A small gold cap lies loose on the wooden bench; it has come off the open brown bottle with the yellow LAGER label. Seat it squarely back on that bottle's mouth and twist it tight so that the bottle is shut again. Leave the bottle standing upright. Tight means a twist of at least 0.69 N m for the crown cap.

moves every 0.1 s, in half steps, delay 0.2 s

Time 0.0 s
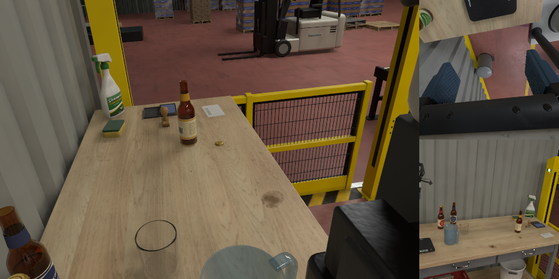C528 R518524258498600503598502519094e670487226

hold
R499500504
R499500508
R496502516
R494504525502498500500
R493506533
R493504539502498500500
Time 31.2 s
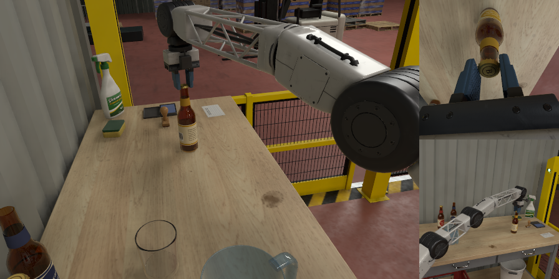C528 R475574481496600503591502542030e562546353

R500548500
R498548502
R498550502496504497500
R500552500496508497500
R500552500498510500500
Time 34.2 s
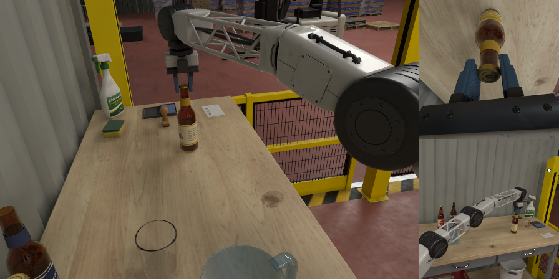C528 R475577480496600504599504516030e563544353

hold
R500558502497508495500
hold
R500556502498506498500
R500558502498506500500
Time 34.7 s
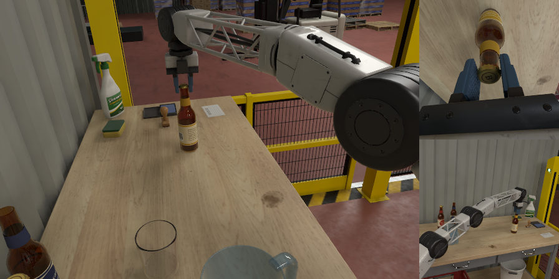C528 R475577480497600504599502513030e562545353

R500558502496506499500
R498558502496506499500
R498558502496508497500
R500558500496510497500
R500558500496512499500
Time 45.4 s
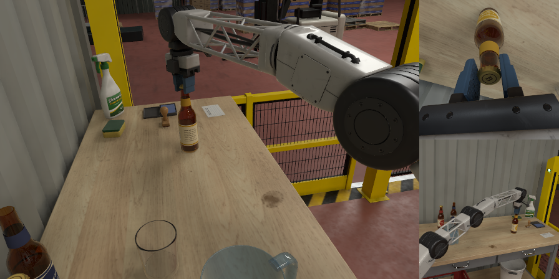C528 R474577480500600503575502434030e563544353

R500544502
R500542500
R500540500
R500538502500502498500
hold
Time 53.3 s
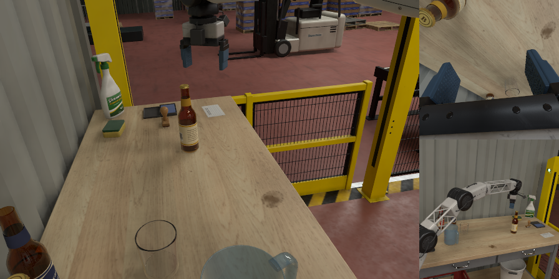C528 R492553457499600504593503464094e580505328

done
